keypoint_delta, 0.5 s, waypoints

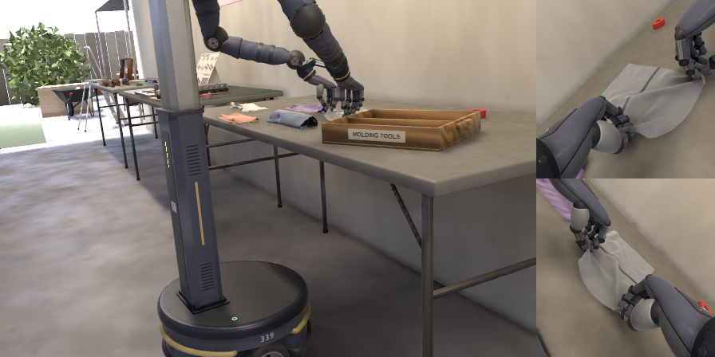R 256 241 1806, -5 100 6, 67 -1 74, 0, tips 15 44 122, 22 57 125, 4 52 123, -12 50 122, -27 52 109. L 212 249 1981, 4 100 -7, -99 3 -14, 0, tips 16 -42 122, 22 -57 125, 4 -57 125, -13 -52 122, -28 -53 110. Base. Camera 1086, -2 25 97, 100 8 0

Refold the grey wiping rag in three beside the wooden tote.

R482517492500500500500500500t502510496i498490497m500500500r500501500l500501500 L485512492494500498494501498t500490496i499508497m500502499r500500500l500500500 B500500501
